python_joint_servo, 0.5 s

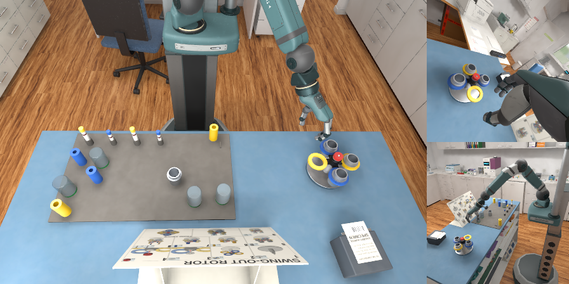R joints -38 35 96 10 -1, 551 404 225, 3 1 -100, 78 63 3, 51, tips 15 14 125, 22 80 126, 4 80 125. Torso joints 748. Base. Camera 1039 51 862, -56 5 -83, 2 100 4
arm.servo_j([-0.665, 0.614, 1.682, 0.173, -0.018])
arm.gripper.move(0.051)
arm.move_thumb(0.015, 0.014, 0.125)
arm.move_index(0.022, 0.080, 0.126)
arm.move_middle(0.004, 0.080, 0.125)
torso.move(0.748)
base.move(0.000, 0.000, 0.000)

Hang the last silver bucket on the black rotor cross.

arm.servo_j([-0.473, 0.498, 1.871, 0.109, -0.018])
arm.gripper.move(0.052)
arm.move_index(0.022, 0.081, 0.126)
